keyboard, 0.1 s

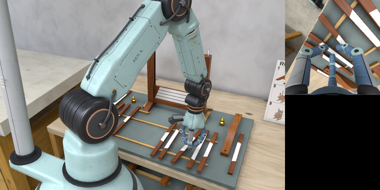R 174 710 827, -5 99 -10, 31 11 94, 24, tips 0 -20 146, 17 10 146, -18 10 146. Base. Camera 787, -1 50 87, 100 3 0

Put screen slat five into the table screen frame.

> d3 w3 i1 q10 x1
